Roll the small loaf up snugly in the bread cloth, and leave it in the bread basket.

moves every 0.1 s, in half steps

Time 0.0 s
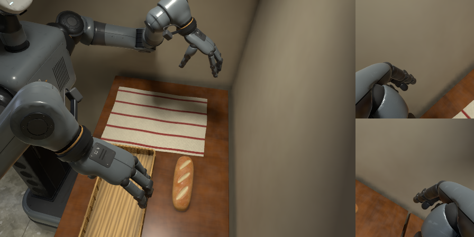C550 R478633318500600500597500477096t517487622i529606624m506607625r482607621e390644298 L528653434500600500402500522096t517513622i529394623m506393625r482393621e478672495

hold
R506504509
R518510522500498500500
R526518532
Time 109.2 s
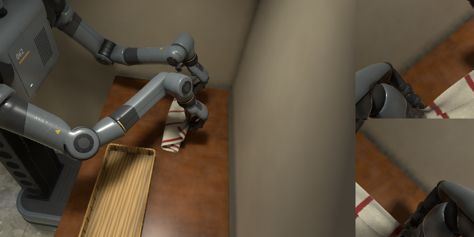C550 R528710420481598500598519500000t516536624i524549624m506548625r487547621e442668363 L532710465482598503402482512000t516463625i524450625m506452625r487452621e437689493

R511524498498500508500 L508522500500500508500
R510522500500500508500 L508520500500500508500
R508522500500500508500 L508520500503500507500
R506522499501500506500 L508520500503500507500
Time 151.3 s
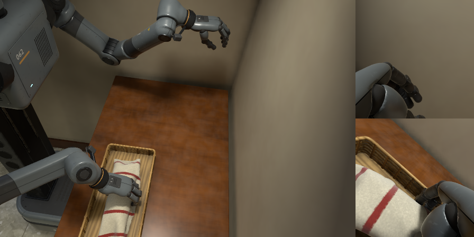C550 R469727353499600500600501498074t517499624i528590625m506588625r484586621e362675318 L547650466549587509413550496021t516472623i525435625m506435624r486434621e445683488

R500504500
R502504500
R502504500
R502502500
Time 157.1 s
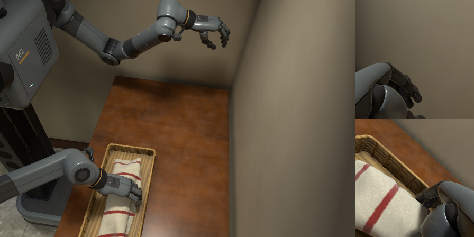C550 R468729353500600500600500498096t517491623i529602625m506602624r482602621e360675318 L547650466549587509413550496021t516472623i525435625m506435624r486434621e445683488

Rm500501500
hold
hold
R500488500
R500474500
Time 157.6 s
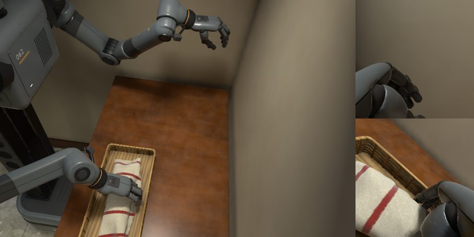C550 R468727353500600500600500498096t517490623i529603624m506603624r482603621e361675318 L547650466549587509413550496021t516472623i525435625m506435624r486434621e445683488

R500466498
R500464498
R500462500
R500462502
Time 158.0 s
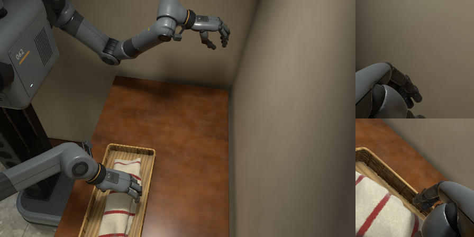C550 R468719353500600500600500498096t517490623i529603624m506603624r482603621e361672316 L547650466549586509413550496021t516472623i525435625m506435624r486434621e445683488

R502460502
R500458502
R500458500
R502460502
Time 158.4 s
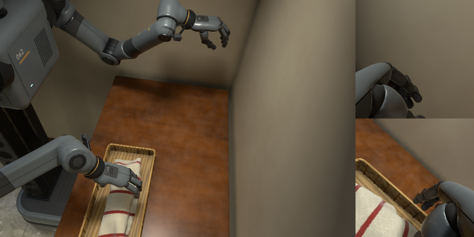C550 R468710353500600500600500498096t517490623i529603624m506603624r482603621e362670314 L547650466549586509413550496021t516472623i525435625m506435624r486434621e445683488

R508458510500498500500
R516458520
R523458529500496500500
R525460538500494500500
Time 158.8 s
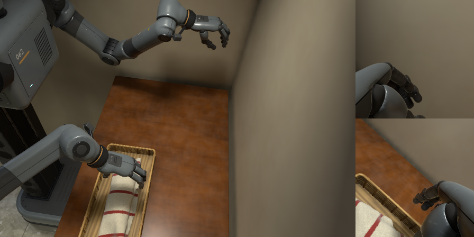C550 R471702357500600500600500499096t517490623i529603624m506603624r482603621e369669312 L547650466549586509413550496021t516472623i525435625m506435624r486434621e445683488

R526468542500494500500
R525474546500494500500
R521480545500494500500
R518484542500496500500
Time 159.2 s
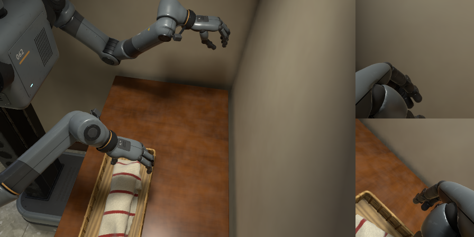C550 R476696367500600499600500504096t517490623i529603624m506603624r482603621e382671313 L547650466549586509413550496021t516472623i525435625m506435624r486434621e445683488

R518486542500496500500
R517488544500494500500
R517488546500494500500
R515490546502494500500
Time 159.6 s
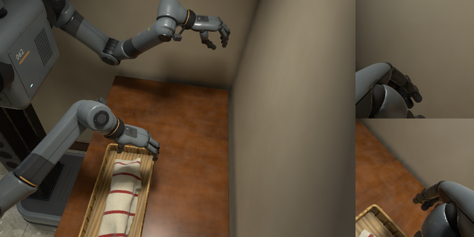C550 R480693377500600499600500508096t517490623i529603624m506603624r482603621e392674316 L547650466549586509413550496021t516472623i525435625m506435624r486434621e445683488

R517492548502494500500
R517494548500494500500
R515494548500494500500
R513494546500494500500
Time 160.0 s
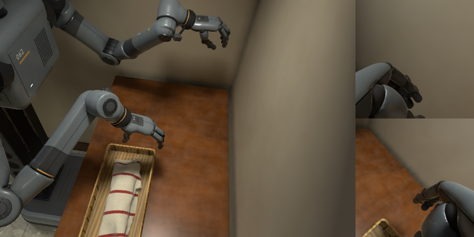C550 R484692388499600499599501512096t517490623i529603624m506603624r482603621e402676321 L547650466549587509413550496021t516472623i525435625m506435624r486434621e445683488

R515492548500494498500
R515494548500494498500e541500521
R513494546
R514494544502496500500
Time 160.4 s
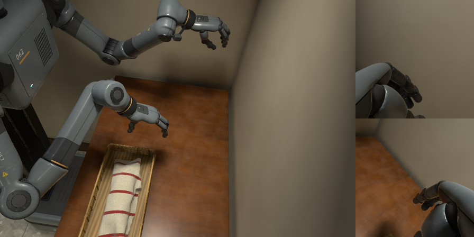C550 R487691398500600499599500516096t517490623i529603624m506603624r482603621e411676326 L547650466549586509413550496021t516472623i525435625m506435624r486434621e445683488

R513496546500494500500
R511498545500494500500
R510500541500496500500
R511500537500496500500
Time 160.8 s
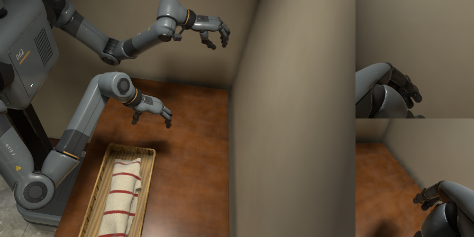C550 R489691407499600499598501520096t517490623i529603624m506603624r482603621e418677332 L547650466549586509413550496021t516472623i525435625m506435624r486434621e445683488

R511498537500496500500
R508500532502496500500
R504500519
hold
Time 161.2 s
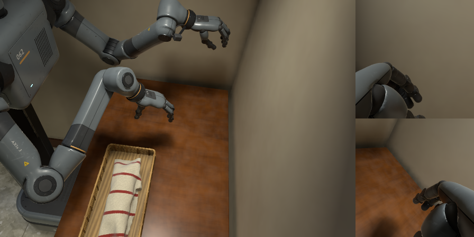C550 R491691413499600499598501522096t517490623i529603624m506603624r482603621e422677336 L547650466549587509413550496021t516472623i525435625m506435624r486434621e445683488

hold
hold
Lt500506500i501494499m500494500r499494500
Lt500511500i501488499m500488500r499489500
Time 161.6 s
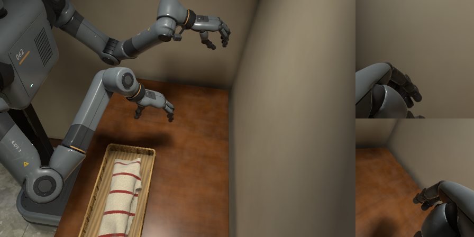C550 R491691412499600500598501522096t517490623i529603624m506603624r482603621e422677336 L547650466549587509413550496026t516475623i525432624m506432624r485431621e445683488

Lt500516500i502483500m500484500r499488500
Lt500518500i502482500m500483500r499486500
Lt500518500i502482500m500482500r499484500
Lt500518500i502483500m500482500r498480500
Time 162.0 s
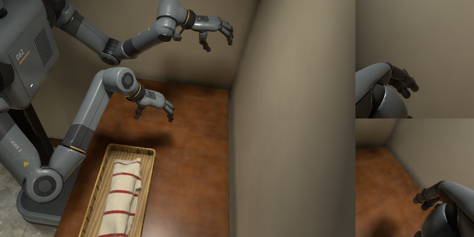C550 R491691412499600500598501522096t517490623i529603624m506603624r482603621e422677336 L547650466549587509413550496064t516493623i527413625m506413625r484416621e445683488

Lt500513500m500487500
Li501494500r499491499
hold
hold
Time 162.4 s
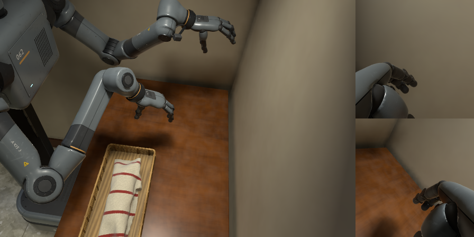C550 R491691412499600500598501522096t517490623i529603624m506603624r482603621e422677336 L547650466549587509413550496090t516506623i528400625m506400625r483400621e445683488

hold
hold
hold
hold
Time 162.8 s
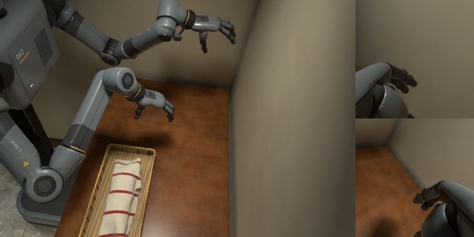C550 R491691412499600500598501522096t517490623i529603624m506603624r482603621e422677336 L547650466549587509413550496090t516506623i528400625m506400625r483400621e445683488

hold
hold
hold
hold
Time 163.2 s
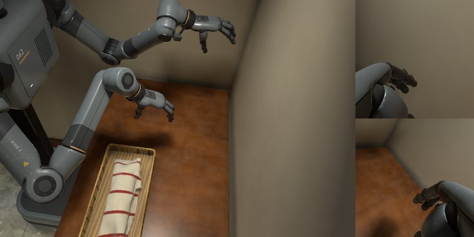C550 R491691412499600500598501522096t517490623i529603624m506603624r482603621e422677336 L547650466549587509413550496090t516506623i528400625m506400625r483400621e445683488

done
